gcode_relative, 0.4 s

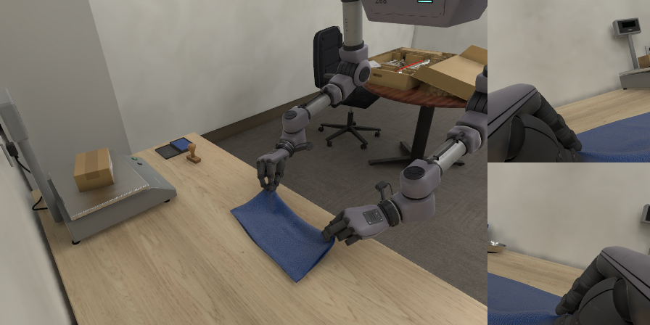R 417 -137 53, 50 45 -74, 84 -5 54, 1, tips 15 37 125, 21 52 126, 5 54 124, -12 43 56, -28 40 51. L 430 120 53, 46 -49 -74, -84 1 -54, 0, tips 14 -39 125, 21 -53 127, 5 -56 125, -12 -43 56, -28 -40 51. Base. Camera 924 544 649, -45 -74 -51, -83 55 -7

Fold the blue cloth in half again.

T1 G91 G1 X-29.9 Y1.1 Z-17.5 A0.0 B-0.3 C-0.3 S0.0
T2 G91 G1 X-28.9 Y2.5 Z-17.1 A0.0 B-1.0 C0.1 S0.0
